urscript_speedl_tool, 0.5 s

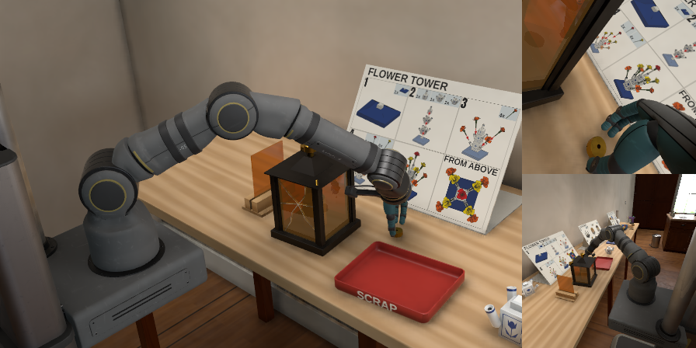R 214 766 1214, 0 100 0, 42 0 91, 38, tips 13 14 105, 21 65 106, 6 65 106. Base. Camera 793, -4 45 89, 100 10 0

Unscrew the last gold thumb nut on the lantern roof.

speedl(in_tool([0.063, 0.016, -0.218, 0.00, 0.01, 0.26]), a=5)
rq_move(133)
set_thumb([0.000, 0.000, 0.000])
set_index([0.000, 0.000, 0.000])
set_middle([0.000, 0.000, 0.000])
set_base([0.000, 0.000, 0.000])
